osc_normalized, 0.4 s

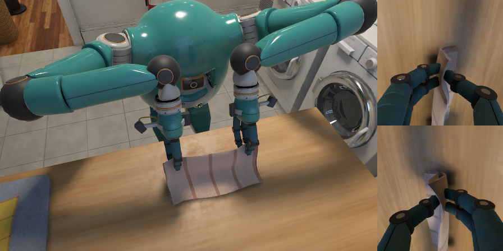R 468 -134 81, 40 -1 -92, -92 3 -40, 2, tips 0 -8 147, 12 11 146, -12 12 146. L 470 58 79, 39 0 -92, 92 -1 39, 1, tips 0 13 146, 12 -5 146, -12 -6 146. Camera 809 -200 647, -61 18 -77, 27 96 0

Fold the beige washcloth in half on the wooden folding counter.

[-0.175, 0.012, -0.205, -0.004, -0.199, 0.005, 1.00, 0.000, -0.110, 0.031, 0.000, 0.078, 0.020, 0.000, 0.076, 0.016, -0.171, 0.003, -0.208, 0.008, -0.208, -0.003, 1.00, 0.000, 0.087, 0.022, 0.000, -0.093, 0.016, 0.000, -0.089, 0.017]
